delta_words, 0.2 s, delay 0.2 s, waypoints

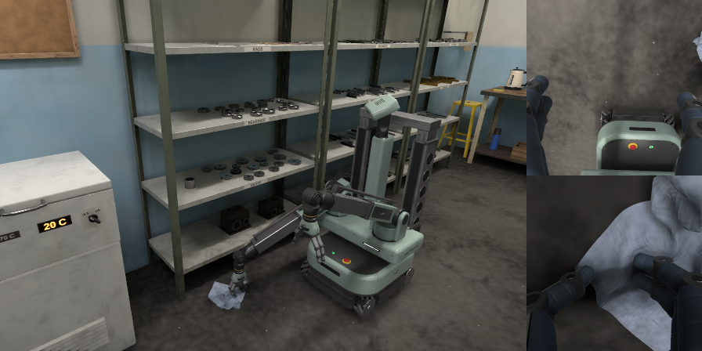R -114 1421 1636, -2 100 -1, -85 -2 -53, 39, tips 0 -29 145, 12 28 147, -12 27 147. L 199 838 1220, 0 100 0, -64 0 77, 126, tips 0 75 145, 12 -74 147, -12 -74 147. Camera 1442, 1 38 92, 100 -2 0

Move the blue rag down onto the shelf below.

R down 4 cw 1 open 1t500500500i500501499m500500500 L right 0
